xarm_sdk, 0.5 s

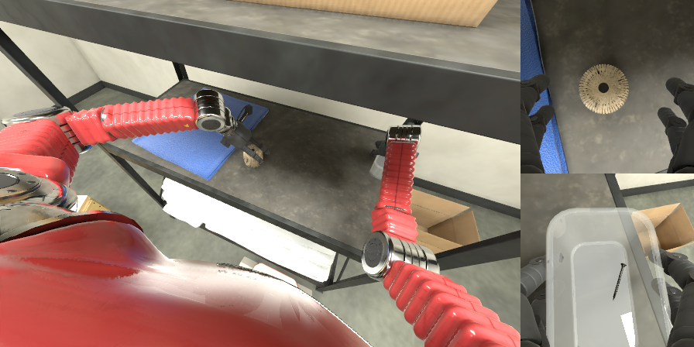R 720 -242 903, 56 -30 -77, -27 -95 16, 87, tips 18 -53 147, 18 50 147, -18 58 148, -18 -57 149. L 483 253 969, 47 -17 -86, -34 -94 0, 119, tips 18 68 147, 18 -67 147, -18 -68 146, -18 67 147. Head 25 54. Camera 85 30 1436, 53 24 -81, 42 -91 0
right.set_servo_cartesian([719.6, -242.1, 903.1, 168.0, -37.9, -8.6])
right.set_gripper_position(586)
right.move_thumb(18.3, -52.7, 147.0)
right.move_index(18.4, 50.2, 146.9)
right.move_middle(-18.4, 58.2, 148.1)
right.move_ring(-18.4, -57.5, 148.5)
left.set_servo_cartesian([483.0, 253.5, 969.2, -179.8, -30.2, -19.9])
left.set_gripper_position(800)
left.move_thumb(18.4, 68.0, 146.8)
left.move_index(18.4, -66.8, 147.1)
left.move_middle(-18.4, -67.6, 146.5)
left.move_ring(-18.4, 66.9, 147.1)
head.move(24.6, 54.4)

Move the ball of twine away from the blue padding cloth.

right.set_servo_cartesian([720.0, -243.1, 901.1, 167.8, -38.1, -8.5])
right.set_gripper_position(495)
right.move_thumb(18.1, -51.8, 147.0)
right.move_index(18.4, 49.4, 146.9)
right.move_ring(-18.4, -57.8, 148.4)
left.set_servo_cartesian([489.9, 252.6, 955.4, -179.8, -30.2, -19.9])
left.set_gripper_position(791)
left.move_thumb(18.4, 66.0, 146.8)
left.move_index(18.4, -67.1, 147.0)
left.move_middle(-18.4, -66.0, 146.5)
left.move_ring(-18.4, 67.2, 147.0)
